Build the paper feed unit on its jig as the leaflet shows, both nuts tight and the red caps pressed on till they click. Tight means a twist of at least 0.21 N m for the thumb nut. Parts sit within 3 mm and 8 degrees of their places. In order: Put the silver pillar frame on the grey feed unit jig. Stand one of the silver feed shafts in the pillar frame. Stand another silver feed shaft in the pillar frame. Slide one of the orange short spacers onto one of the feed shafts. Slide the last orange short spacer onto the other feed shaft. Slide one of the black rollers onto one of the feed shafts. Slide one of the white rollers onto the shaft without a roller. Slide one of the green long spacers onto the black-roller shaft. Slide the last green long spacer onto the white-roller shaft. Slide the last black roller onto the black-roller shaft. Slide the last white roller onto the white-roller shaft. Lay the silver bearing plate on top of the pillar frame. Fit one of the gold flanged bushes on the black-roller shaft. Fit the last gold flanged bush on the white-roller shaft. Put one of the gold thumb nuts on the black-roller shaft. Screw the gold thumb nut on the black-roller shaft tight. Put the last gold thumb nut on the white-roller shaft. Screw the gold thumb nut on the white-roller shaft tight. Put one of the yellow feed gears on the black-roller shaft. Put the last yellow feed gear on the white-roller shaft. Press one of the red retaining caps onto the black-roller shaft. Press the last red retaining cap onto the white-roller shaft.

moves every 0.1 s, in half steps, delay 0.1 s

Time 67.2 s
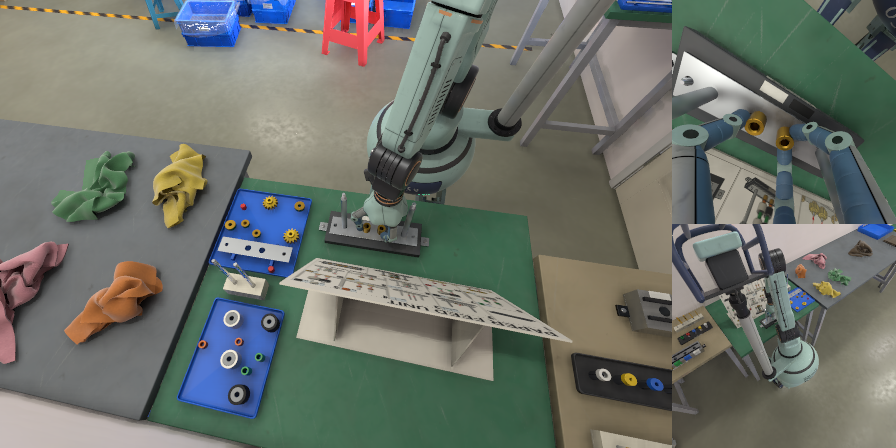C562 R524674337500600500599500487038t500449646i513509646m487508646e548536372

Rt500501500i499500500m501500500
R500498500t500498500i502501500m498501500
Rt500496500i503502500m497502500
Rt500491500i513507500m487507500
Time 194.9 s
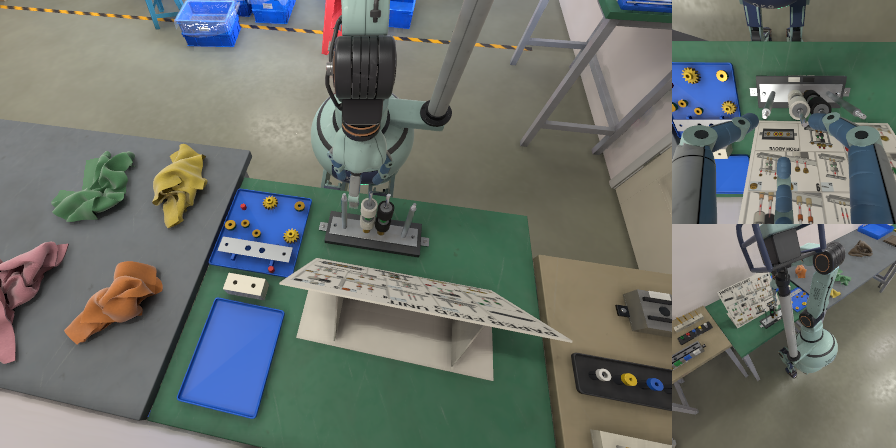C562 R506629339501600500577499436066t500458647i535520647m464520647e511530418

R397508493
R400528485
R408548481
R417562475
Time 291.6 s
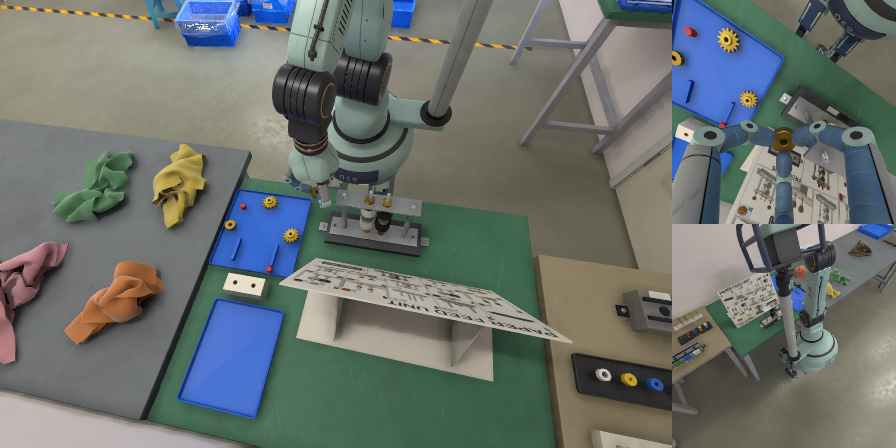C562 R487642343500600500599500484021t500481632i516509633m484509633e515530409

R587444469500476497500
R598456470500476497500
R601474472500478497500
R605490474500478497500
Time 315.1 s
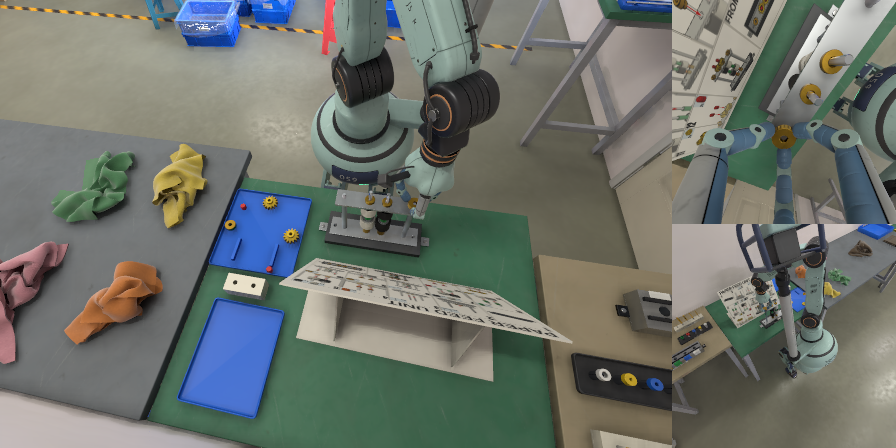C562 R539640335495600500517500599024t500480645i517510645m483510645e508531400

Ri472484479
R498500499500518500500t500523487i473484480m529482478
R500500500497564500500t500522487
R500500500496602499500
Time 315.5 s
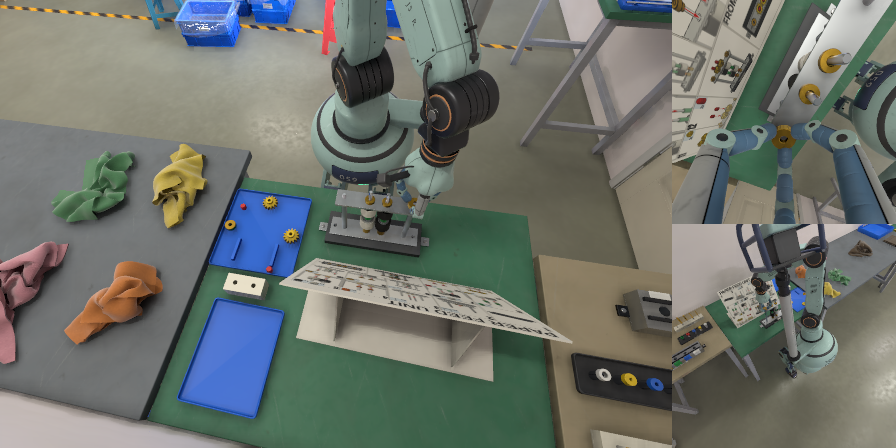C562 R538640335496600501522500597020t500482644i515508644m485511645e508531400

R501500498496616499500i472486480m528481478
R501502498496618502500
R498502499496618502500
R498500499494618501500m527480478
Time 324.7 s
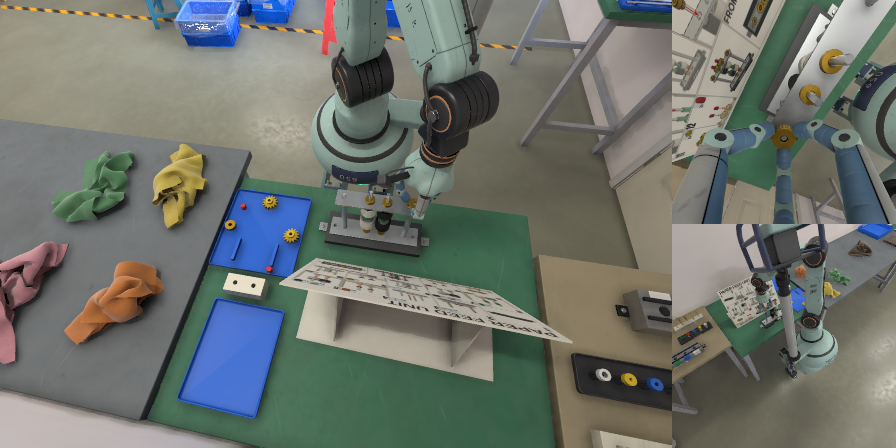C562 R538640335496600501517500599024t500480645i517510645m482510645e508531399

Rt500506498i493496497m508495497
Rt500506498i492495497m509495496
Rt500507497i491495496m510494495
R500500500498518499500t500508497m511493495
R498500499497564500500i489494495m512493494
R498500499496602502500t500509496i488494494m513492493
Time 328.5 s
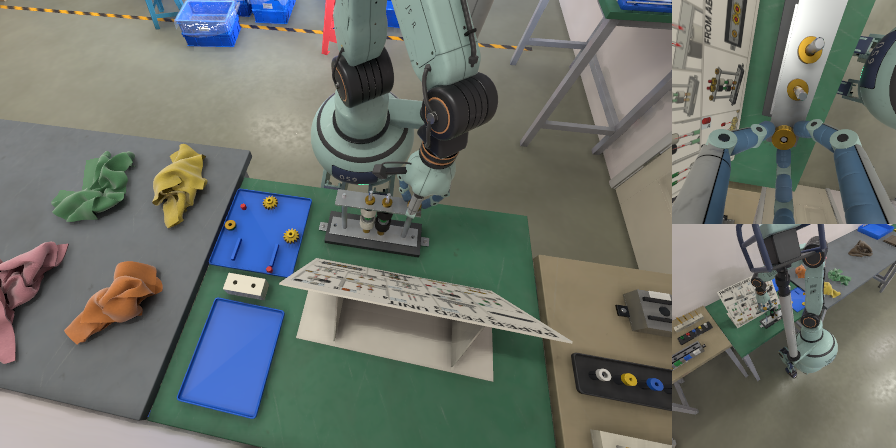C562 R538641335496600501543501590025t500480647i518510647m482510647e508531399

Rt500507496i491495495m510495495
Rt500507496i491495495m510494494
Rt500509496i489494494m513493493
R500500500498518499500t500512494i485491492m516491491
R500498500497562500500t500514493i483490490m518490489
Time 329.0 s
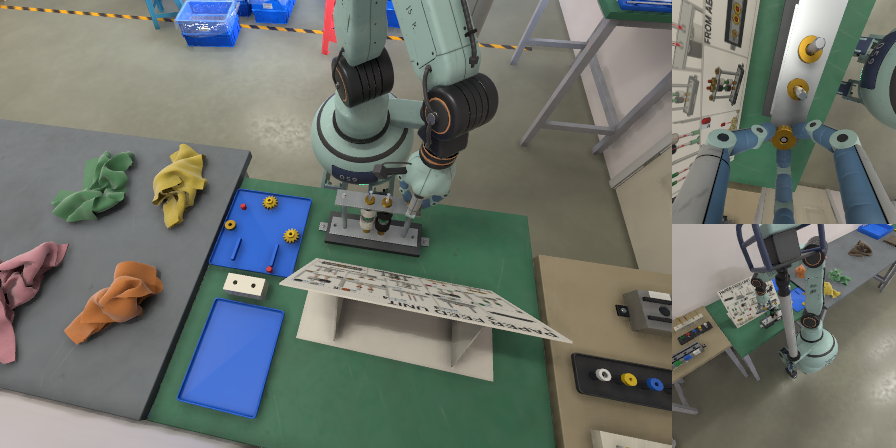C562 R538641335496600501544501590022t500481646i517510645m483509646e508531399

R499498502496598502500t500515493
R500498500494610501500t500517492i479488488m521487487
R500498500496612499500t500520489i476486484m523485484
R499498502496614499500t500522488i474485482m525484482
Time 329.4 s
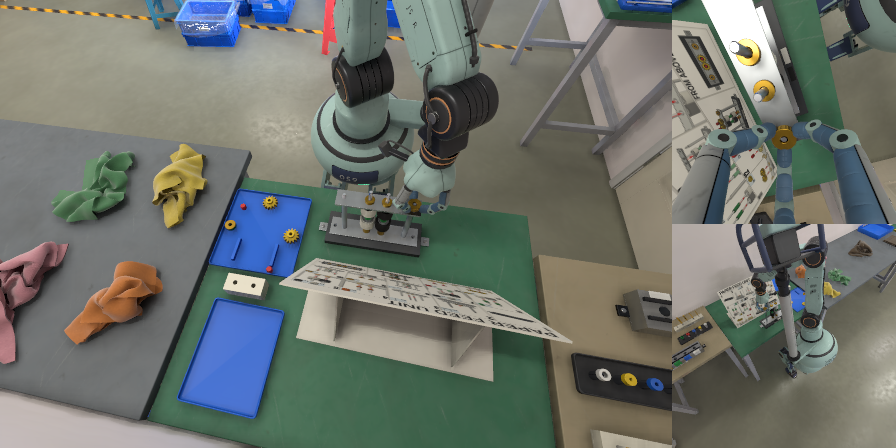C562 R539641335496600500592504539021t500481646i517509645m484510645e508531399

R500498500496612502500t500521488i475485483
R500498500496612502500m524485483
R500498500494606501500t500520489
R500498500496588499500
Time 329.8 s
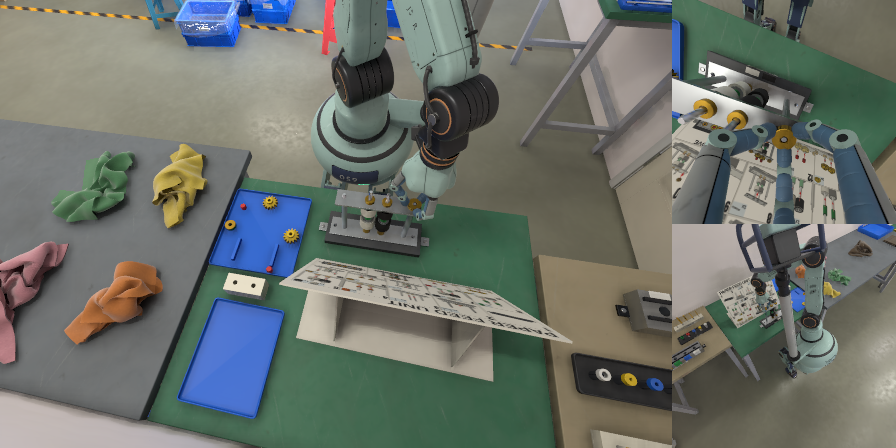C562 R539641335496600501590504457021t500482645i516509645m485509645e508531399

R500498500497576500500
R498498499497570500500t500516492i480489489m519487488
R500498500497570500500t500514493i483491491m515489490
R500498500497570500500t500515493i481490490m516487490
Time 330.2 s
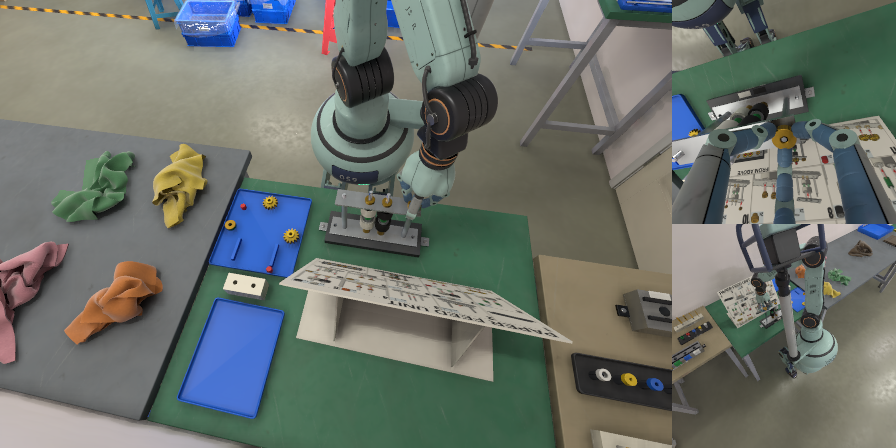C562 R538641335496600501552503415021t500481645i517509645m485510645e508531399

R500498500497560500500t500517491i478490488m518485487
R498498499497530500500t500519490i475491486m520481485
Rt500520489m520479483
Ri475495486m518478484
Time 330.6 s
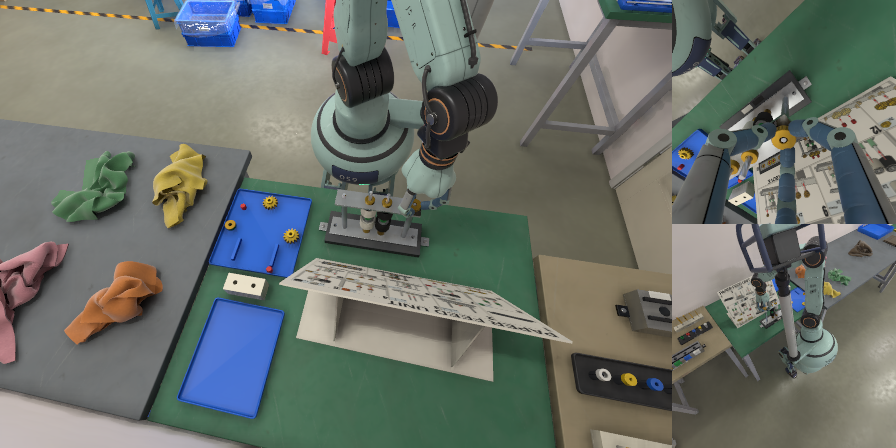C562 R539641335496600501521501402020t500482645i517505645m487513645e508531399

Rt500519490i475496487
R500498500499510502500m517477485
R500498500499536502500
R498498499497546500500i475497487m516476484
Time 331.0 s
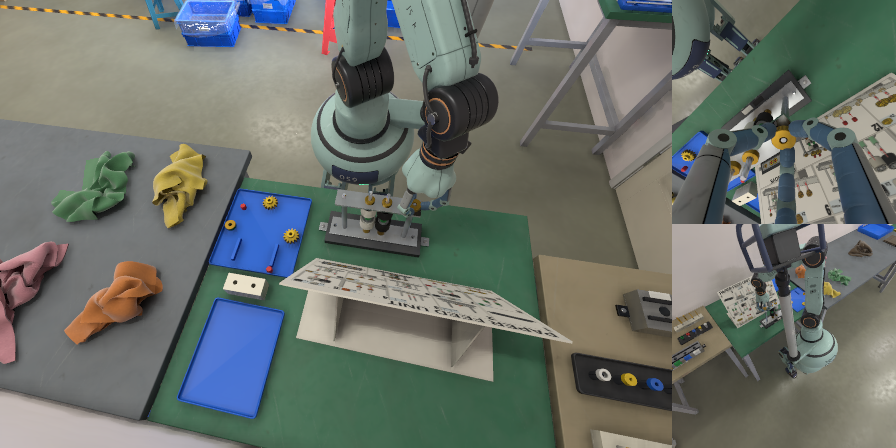C562 R539641335496600500515501401020t500482645i517505645m486513645e508531399

R498498499498528499500
R499498502500510500500
Ri475498487m516475484
R498498499i475499488m515474484
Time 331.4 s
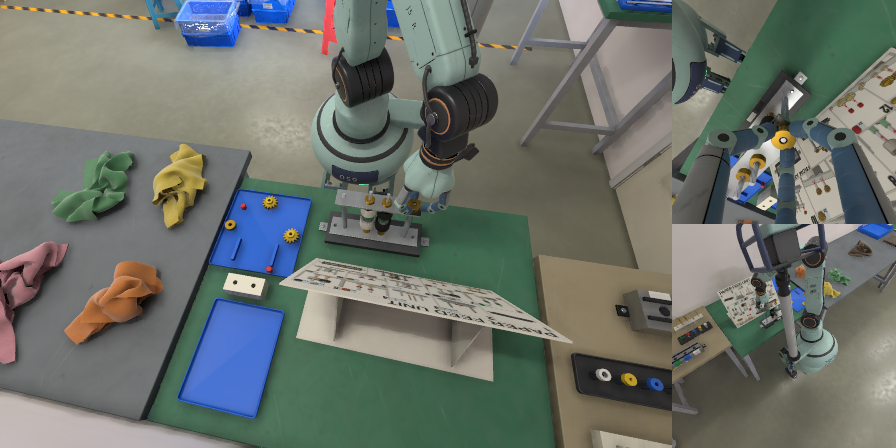C562 R539641335496600501497501400020t500482645i517505644m486513645e508531399

R498498499500510500500
R497498500497536500500t501519490m515473483
R497498500497548500500
R497498500499530502500
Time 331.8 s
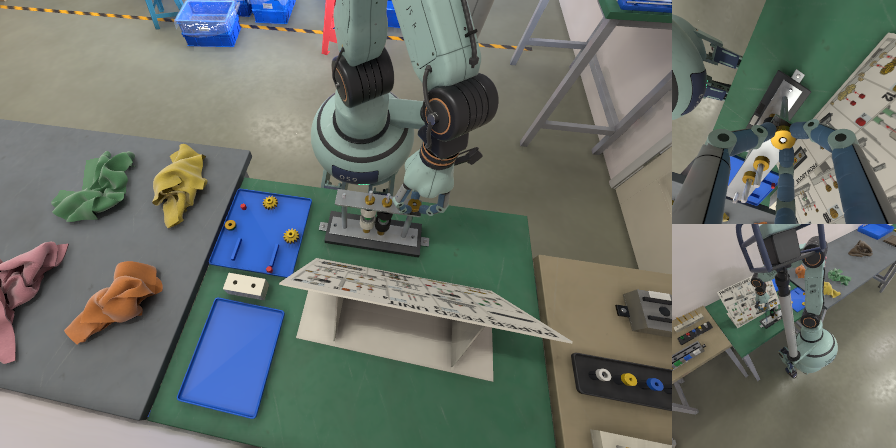C562 R539641334496600500481500402020t500481645i516507645m486512645e508531399

hold
Rt501520490i475498488m515472483
hold
R499498502500506500500
R499498502498520499500t501520489i476499488m515471482
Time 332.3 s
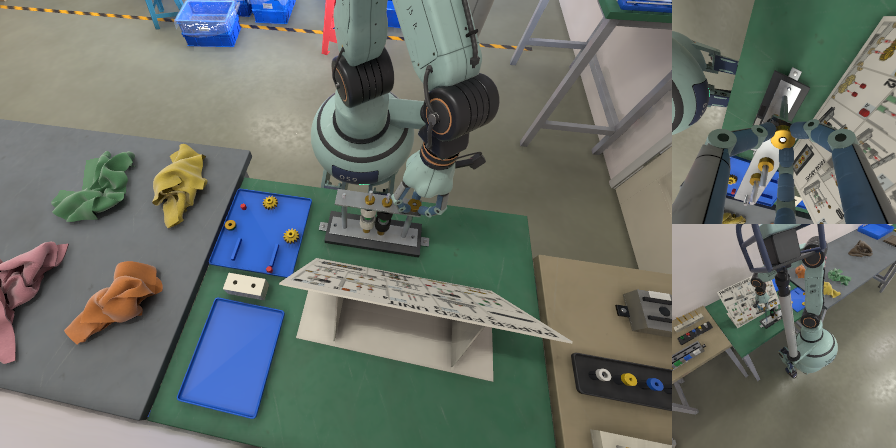C562 R539641334496600501473499404020t500481646i516507645m486512645e508531399

R499498502498526499500t501519490m514472483
hold
Rt501519490i477500489
hold
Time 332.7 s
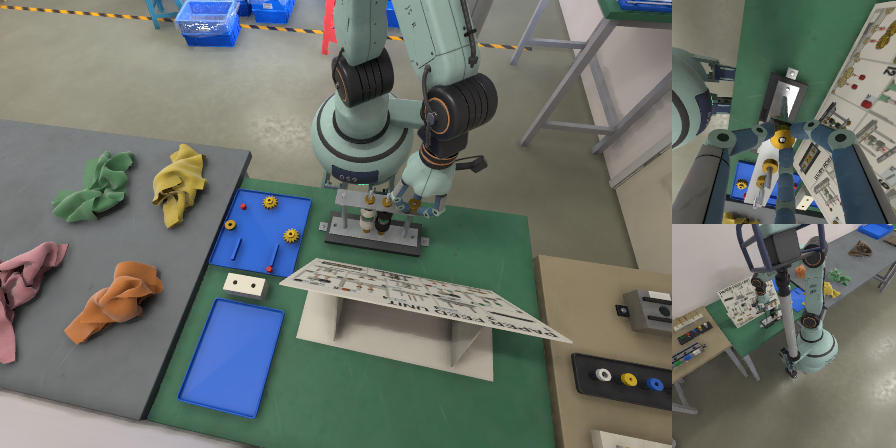C562 R539641334496600500462499407021t500481646i516508645m486512645e508531399

hold
Rt501512494i487496494m511483490
R497492500t500502499i497500499m502497499
R497472500t500498500i501501500m498501500
R499452502t500497500i502503500m497501500
R499446502t500498500
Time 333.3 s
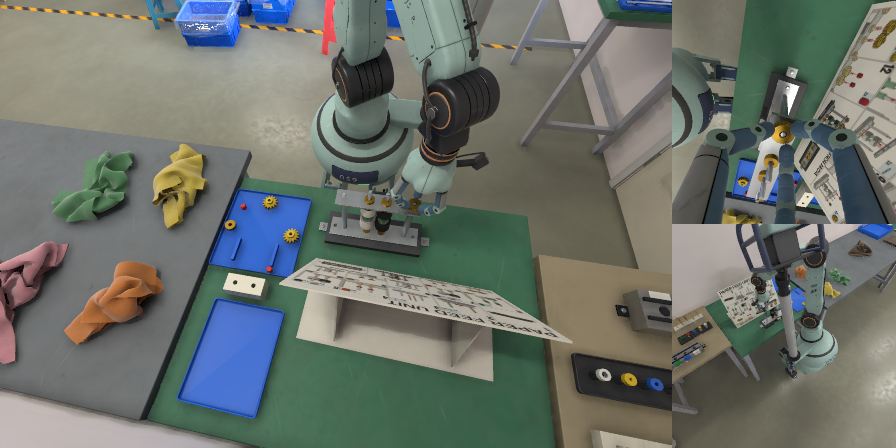C562 R538637335496600501462499408022t500479646i516508645m485512645e508531401

R500456500t500497501i504503501m496501501
R501474498m496500501
Ri503503501m496500501
Rt500499500i502502501
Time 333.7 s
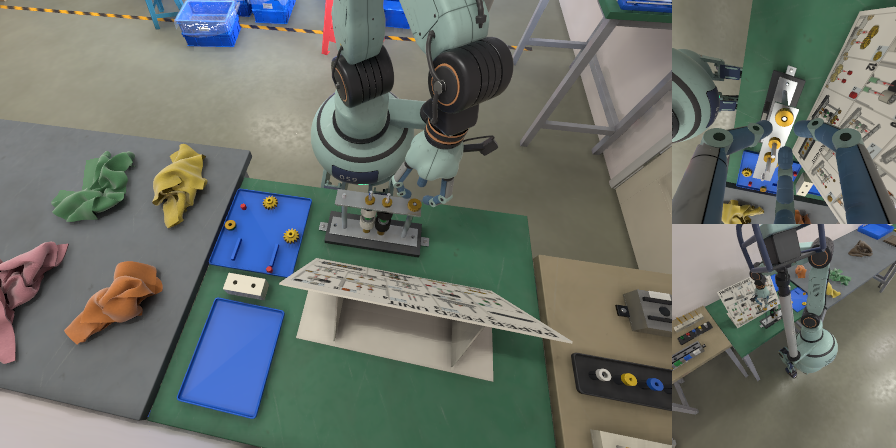C562 R538629335496600500462499408030t500476647i520511645m481513646e505530405

R500500500
Rt500499500i501501501m498500500
Rt500491503i508505503m492504503
Rt500474505i523514505m476513505
Rt500455503i538522503m461522503
Rt500456498i541523498m458524497
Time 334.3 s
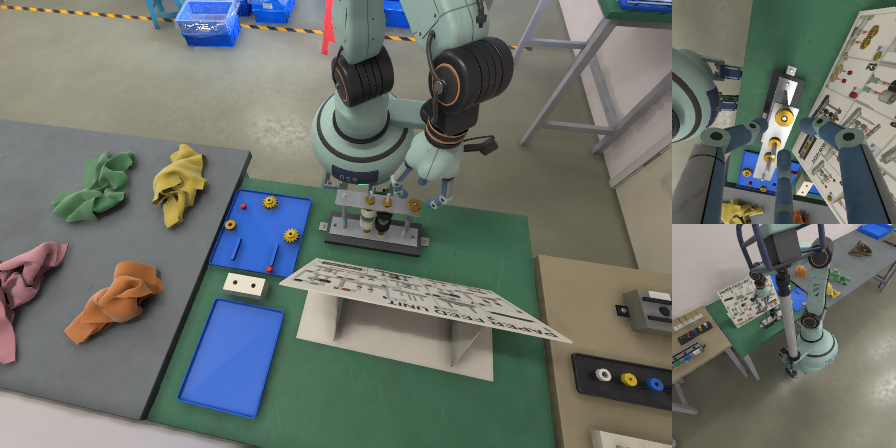C562 R538629335496600500461499408050t500466650i529517649m471517649e506530405

Rt500468495i530517495
Rt500483495
hold
Rt500497499
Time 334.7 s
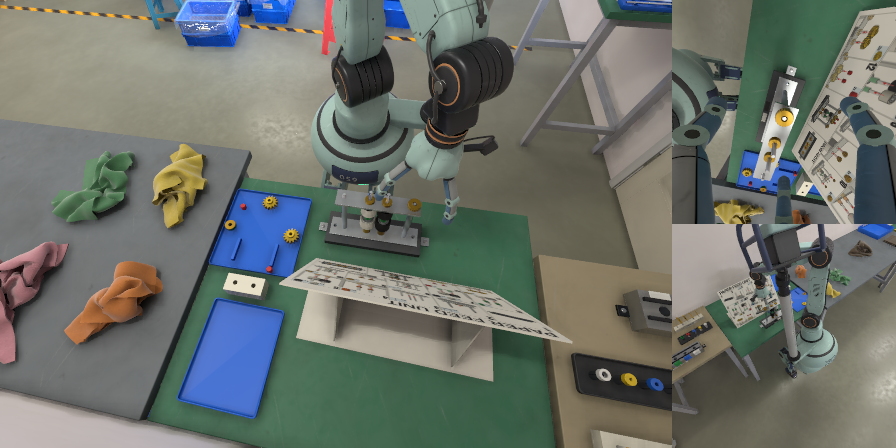C562 R538629335496600500461499408142t500421647i568539648m431539647e505530405

hold
hold
R477502501500498500500t500506501i495497500m505497500
R452502502500496500500t500513500i490494500m511494500
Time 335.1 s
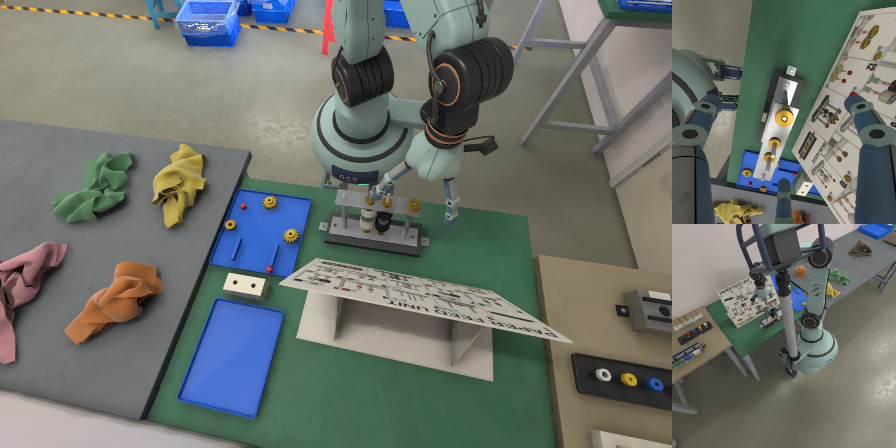C562 R538629335496600500461499408142t500417646i570540647m430540646e505530405

R424504502500492500500t500513500i490494500
R408506505500486500500t500510500i491495500m510494500
R399510507500484500500t500506500i491495500m510494500
R395514509502484501500t500505500i490495500m510494500
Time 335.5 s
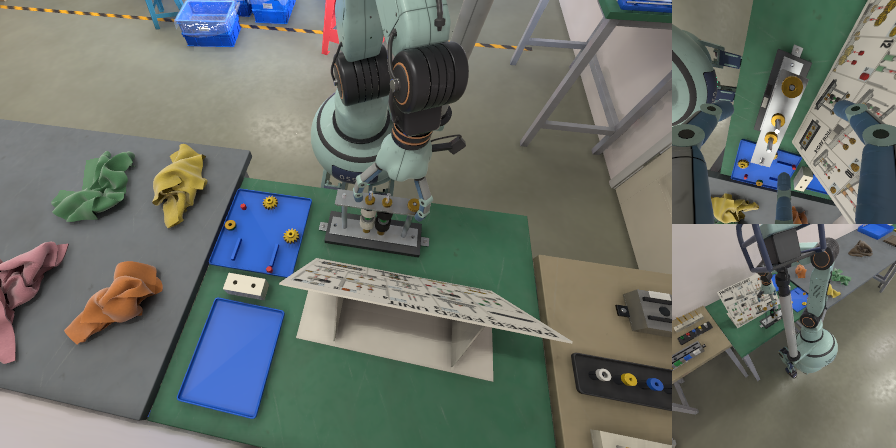C562 R523630335497600500468499405121t500431647i559534647m441534647e506530411

R395524509502482501500t500505500i491495500m510494500
R395532509500480500500t500507500i491495500m510494500
R399534511499478502500t500508500i490494500m510494500
R398534515500478503500t500508500i490494500m510494498
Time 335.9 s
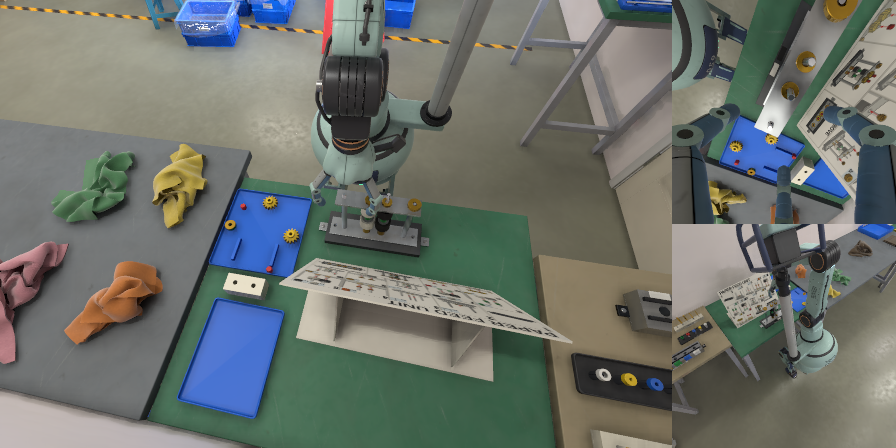C562 R501635337499600500481500402099t500438647i549528647m453527647e512530412

R402534513500478503500t500508500i490494497m510494494
R404536510500478503500t500508500i490494492m510494490
R403540509502478501500t500509500i490494489m511494488
R403542509500478500500t500510497i490494488m510494491
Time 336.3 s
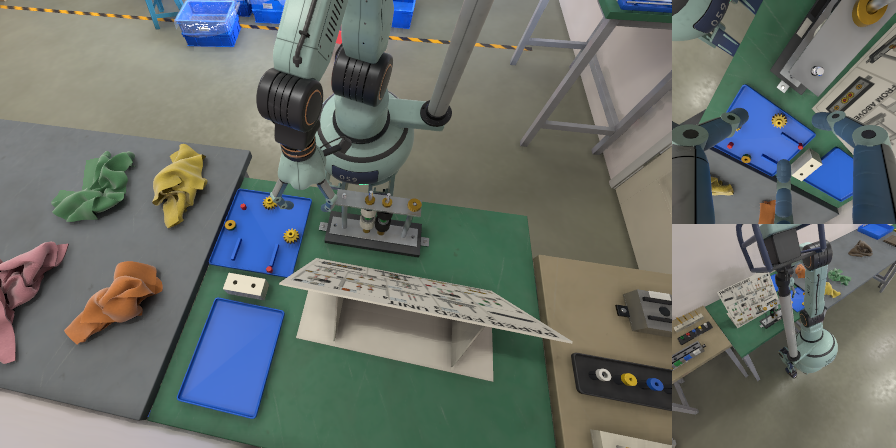C562 R479643340499600500497500400072t500448647i536521644m466519641e513530403

R405546508499480502500t500512492i491495492m504498495
R410548509500480503500t500512488i497498496m503499498
R408546508502480501500t500512489i497498499m502499500
R404546507500480500500t500510493i498499500
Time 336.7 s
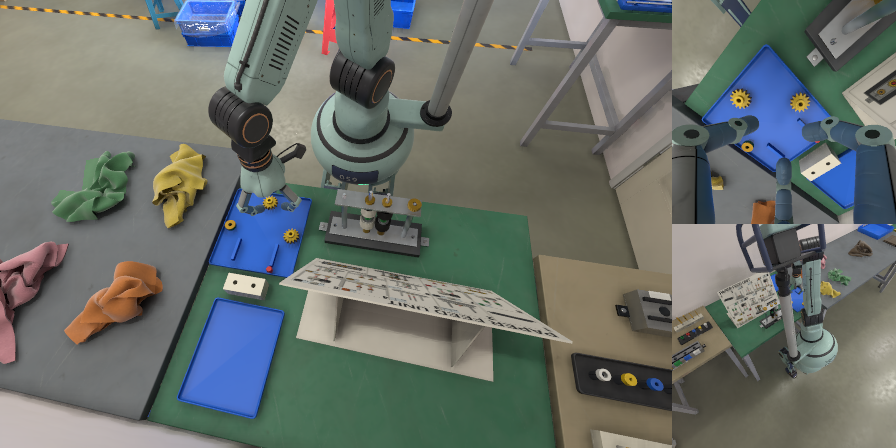C562 R459652342500600500513500401048t500463640i525515633m474515633e504533390

R403548504499482502500t500506500i493496497m506496497
R406550504500484503500t500495504i499499500m501499500
R417546502502486501500t500498499
R431540500500488500500t500501497
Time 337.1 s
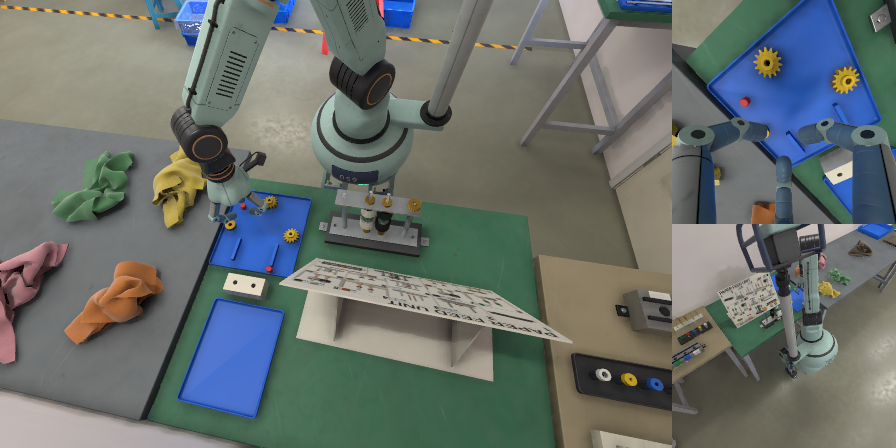C562 R438663344501600500526500404036t500470636i521512631m478512631e489539379

R452530498499492502500i501501501
R472520497t500503498
R488512499500498503500t500504499i497499499m502499499
R496506502t500502500i500501500m500501500
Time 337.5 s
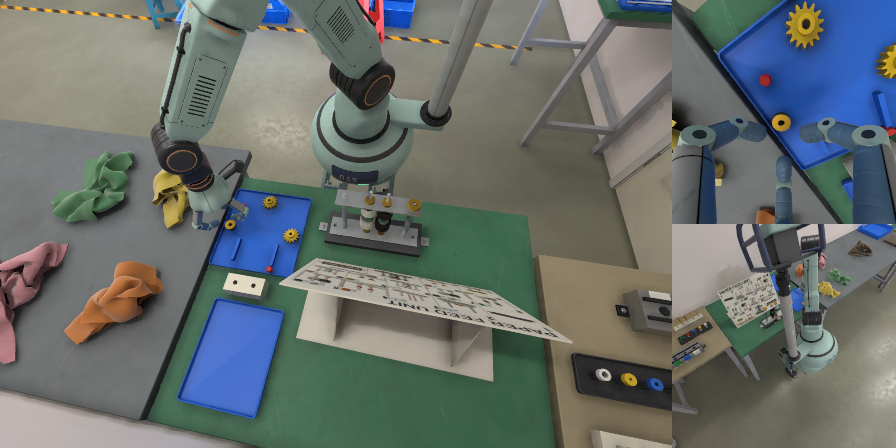C562 R427669343501600500532500405039t500471633i523513633m477513633e480545375

R499504502i501500500
Rm499501500
Ri501500500
hold
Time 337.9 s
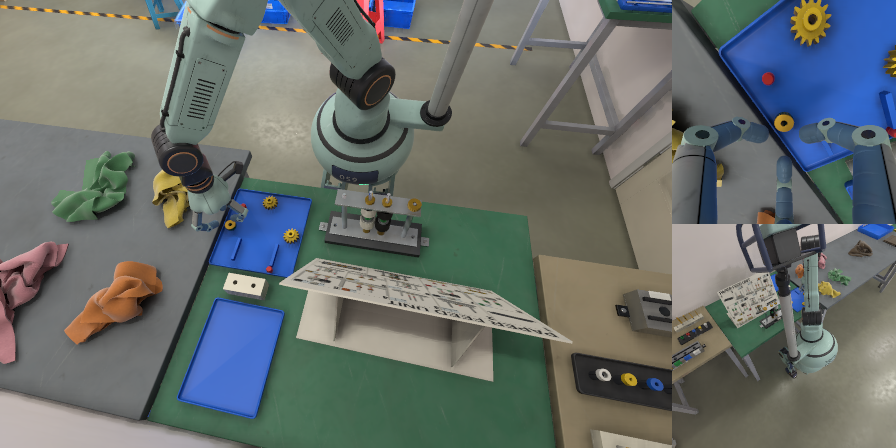C562 R427670344500600500533500406037t500473633i523513632m477514632e479545374

hold
R502514501
R503528502
R500536503
R499538502
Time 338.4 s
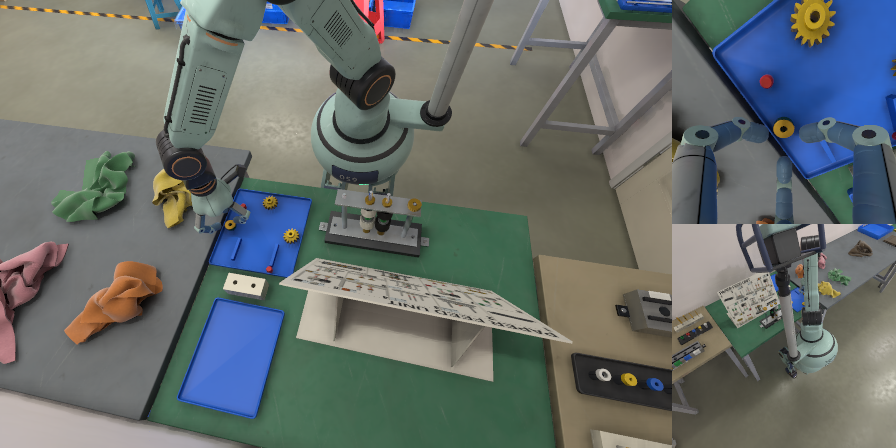C562 R427674344500600500533500406038t500473633i523513632m477514632e478546373

R499534502
R500524500
R500512500
hold
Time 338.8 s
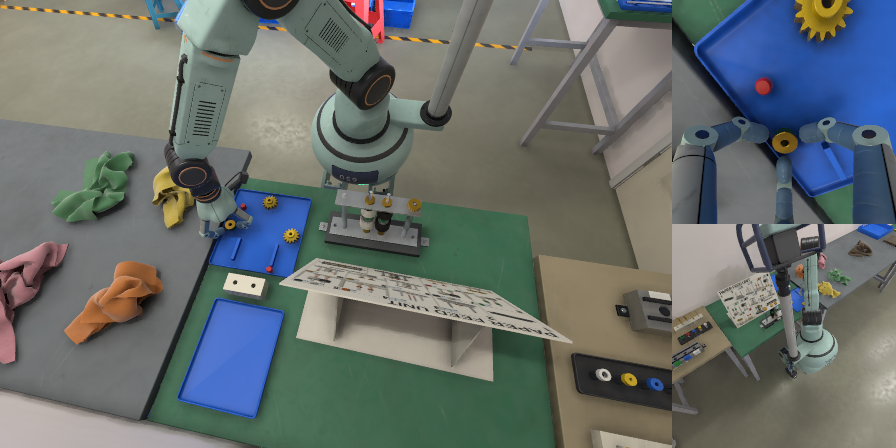C562 R427680344500600500533500406038t500473632i523513632m477514632e474550371

R500502500498500499500t500505500i496498500m504497500
hold
Ri496498500
Rt500503500i496498500m504498500
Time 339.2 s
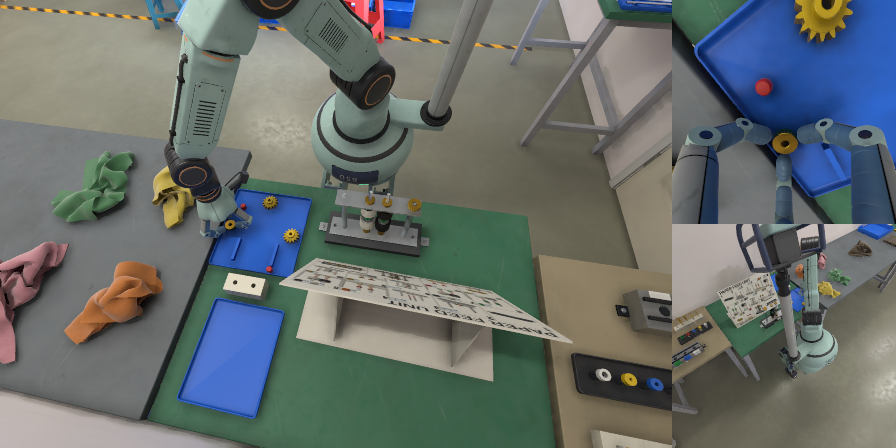C562 R427680344500600500533500406030t500477632i521512632m480512632e474550371

Rt500503500i496498500m504498500
Ri496498500m504498500
Rt500503500i496498500m500500501
Rt500503500i500501500m499500500
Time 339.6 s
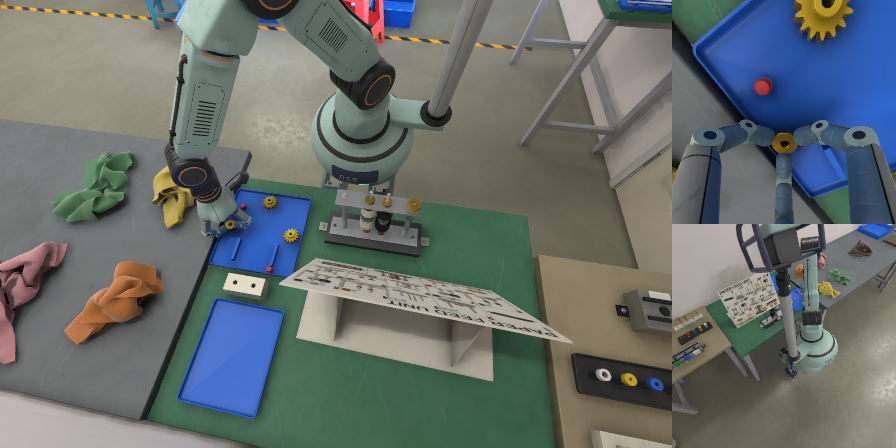C562 R427681344500600500533500406023t500481632i517510633m483510633e474550371

Rt500504501i500501500
Rt500500499i497498498m503498498
Rt500501498i494496497m507497497
hold
R500502500t500502499
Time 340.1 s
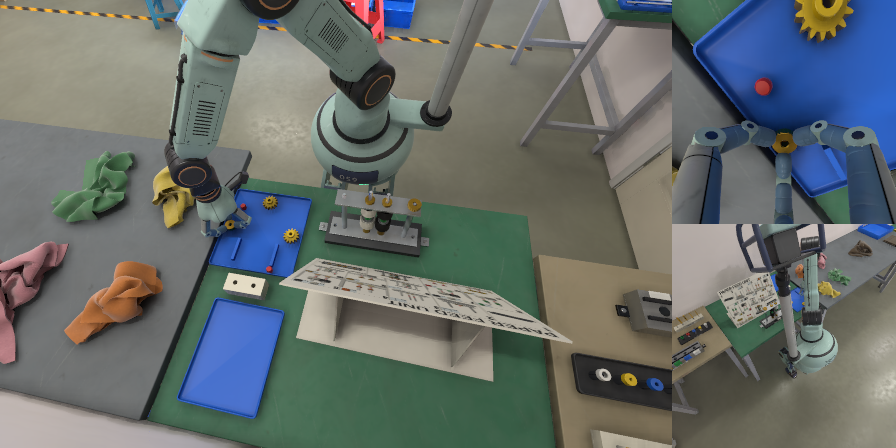C562 R427680344500600500533500406022t500482632i517510633m483510632e474550371

R502492501
R502474501500498500500
R512456497500494500500i494498497
R531442488500488500500t500503498i493497497m506498497
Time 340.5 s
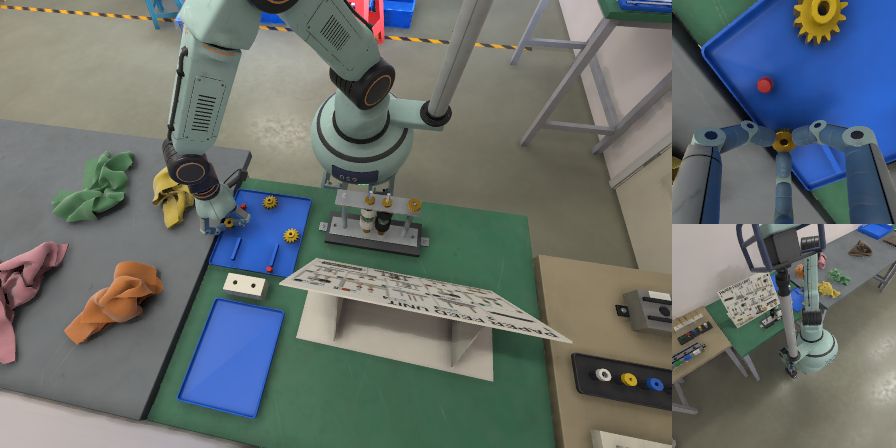C562 R427677344500600500534500406021t500481632i517509633m483509632e475548372

R549436486500480500500t500504497i492497496m507497496
R563432488500472500500
R572434495500468500500i491496495m508497496
R581442507501466498500t500505497i491496494m509496495
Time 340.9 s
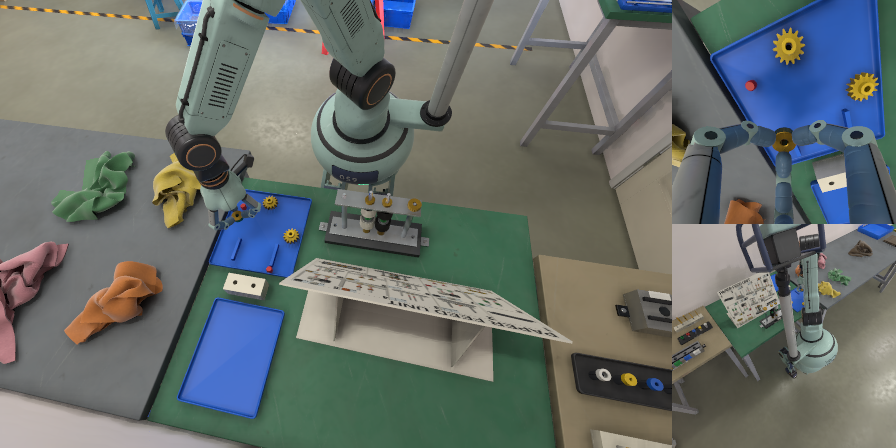C562 R438663342499600499549500413021t500482632i517509633m483509633e487541378

R586450510501466498500t500506497i490495494m510495494
R585456502501464498500
R584460496501464498500
R583462498501466498500
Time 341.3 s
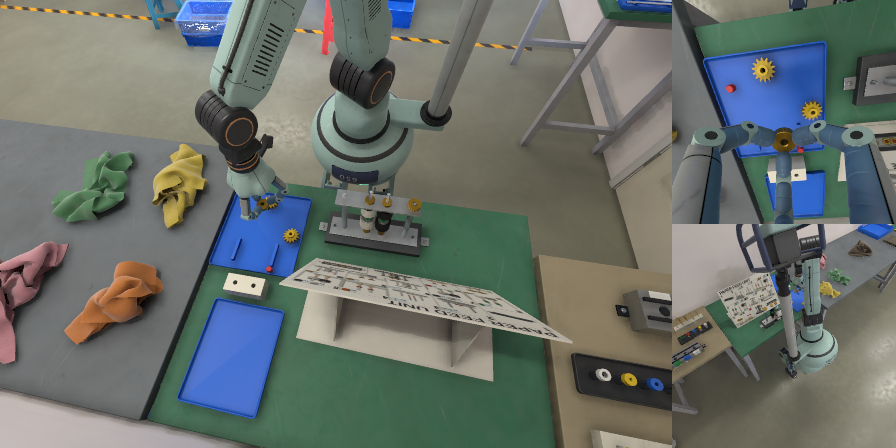C562 R457652342499600500570500429021t500482632i517509633m483509633e503534388

R584460499501466498500
R588458494500464497500
R590458488500464497500
R590456481500466497500
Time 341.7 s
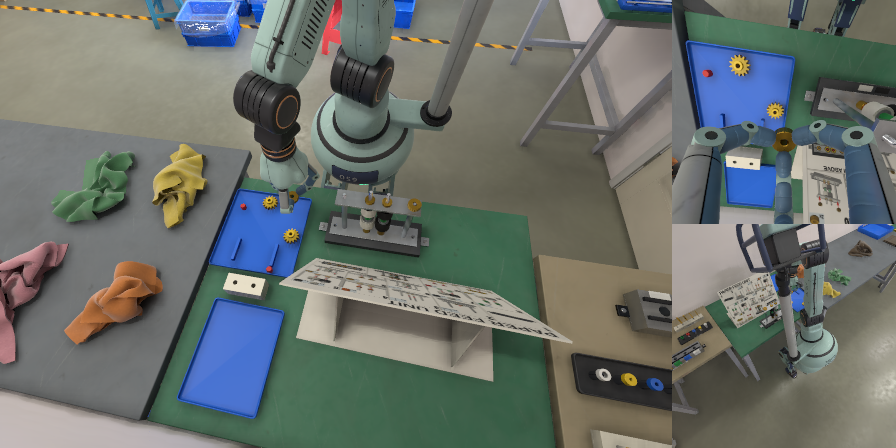C562 R475643341499600500586500449021t500482632i517509633m483509633e512531401

R586460480501470498500
R574466482501476498500
R558476488500484497500
R537486492500492497500
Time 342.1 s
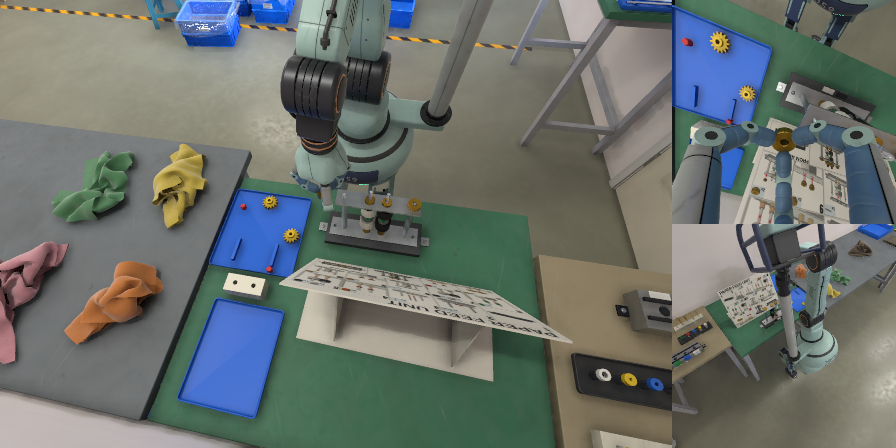C562 R493635338499600500595501468021t500482632i517509633m483509633e514530410

R521494495500496497500
R510498497t500504498i492497496m507497496
hold
hold
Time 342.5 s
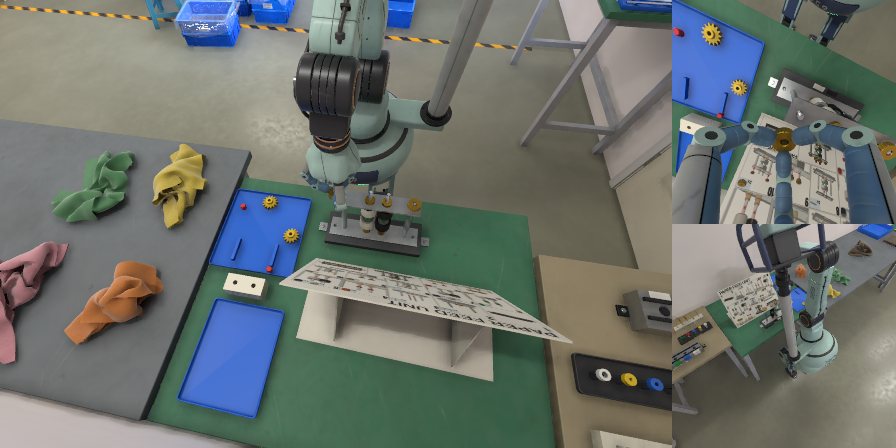C562 R497634337500600500596500471021t500482632i517509633m483509633e513530412

R500500500500498500500
hold
hold
hold
R509502509
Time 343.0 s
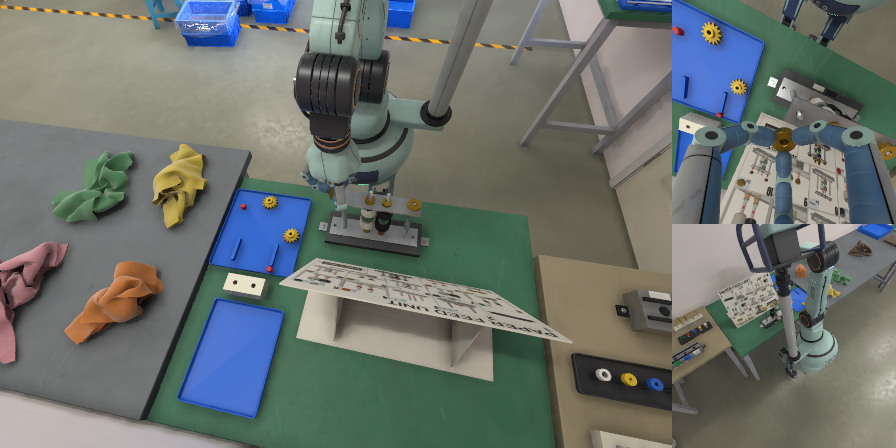C562 R497634337500600500596500472021t500482632i517509633m483509633e513530412

R517506517
R518510520
R516512516
R512512511
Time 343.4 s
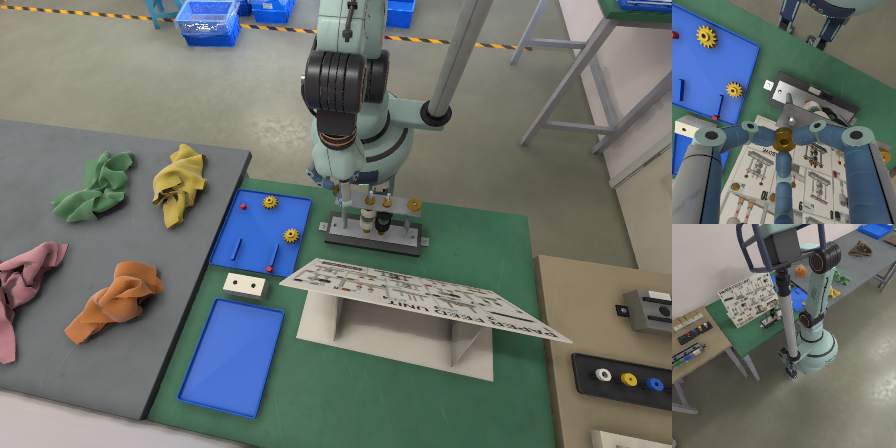C562 R500635340500600500596500472021t500482632i517509633m483509633e513529414

R507512507
R502514504
R502514501
R500514500
